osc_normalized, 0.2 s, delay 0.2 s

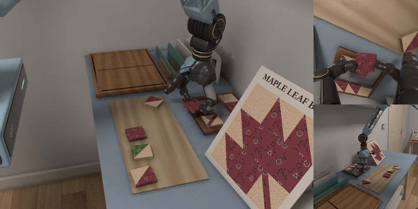R 678 195 64, -3 6 -100, -36 93 7, 47, tips 0 -37 158, 30 111 168, 0 34 161, -30 111 168. Camera 332 -595 598, 22 82 -53, 97 -26 1

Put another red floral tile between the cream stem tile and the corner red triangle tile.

[0.218, -0.102, -0.027, 0.012, 0.002, -0.201, 0.58, 0.000, 0.000, 0.000, 0.000, 0.000, 0.000, 0.000, 0.000, 0.000, 0.000, 0.000, 0.000]
